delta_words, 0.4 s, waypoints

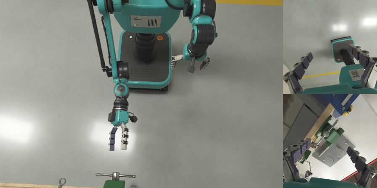R -95 876 45, -4 0 -100, 48 -88 -2, 116. L 212 852 410, 0 100 0, -100 0 5, 116. Camera 1845, 0 95 31, 100 0 0

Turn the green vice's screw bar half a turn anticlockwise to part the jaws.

R right 1 up 14 away 20 tipaway 0 open 1 L right 0 tipaway 0
